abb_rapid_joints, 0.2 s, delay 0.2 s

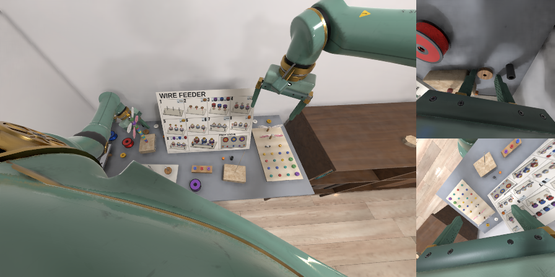R joints 109 10 -105 82 -103 96 -140, 475 -9 324, 0 0 -100, 0 100 0, 110. L joints 18 39 23 48 90 -114 -81, 352 548 16, 10 -44 -89, 97 24 0, 41. Torso joints 418. Base. Head 27 57. Camera 103 32 641, 48 24 -84, 45 -89 0
T_ROB_R: MoveAbsJ [108.9,9.6,-104.7,82.1,-102.6,96.4,-140.0], vmax, fine, tool0;
T_ROB_R: g_MoveTo 110.0;
T_ROB_L: MoveAbsJ [17.8,38.9,22.6,47.8,89.7,-114.1,-80.8], vmax, fine, tool0;
T_ROB_L: g_MoveTo 41.4;
Set_torso [417.6];
Set_base [0.0,0.0,0.0];
Set_head [26.7,57.3];

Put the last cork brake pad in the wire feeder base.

T_ROB_L: MoveAbsJ [17.8,38.9,22.6,47.9,89.7,-114.1,-80.7], vmax, fine, tool0;
T_ROB_L: g_MoveTo 1.4;
